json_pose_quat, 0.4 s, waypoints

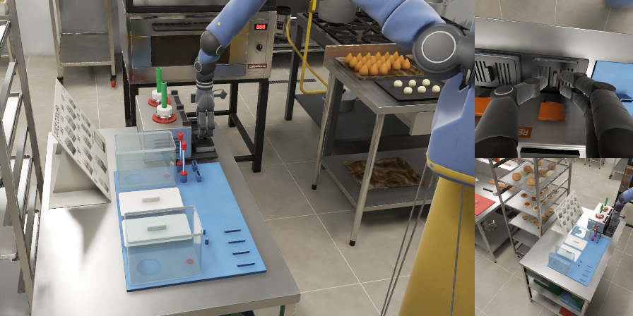R 99 -992 86, 1 0 -100, 67 74 0, 24, tips 0 -24 177, 15 22 178, -15 23 178. Base. Camera 1535 -42 1000, -75 -42 -51, -51 86 6
{"arm": {"position": [0.099, -0.992, 0.086], "rotation": [0.003, 0.360, 0.933, 0.000], "gripper": 0.024, "thumb": [0.000, -0.024, 0.177], "index": [0.015, 0.022, 0.178], "middle": [-0.015, 0.023, 0.178]}, "base": [0.000, 0.000, 0.000]}

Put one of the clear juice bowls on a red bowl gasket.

{"arm": {"position": [0.118, -0.982, 0.148], "rotation": [0.004, 0.263, 0.965, 0.000], "gripper": 0.031, "thumb": [0.000, -0.026, 0.177], "index": [0.015, 0.024, 0.178], "middle": [-0.015, 0.024, 0.178]}}
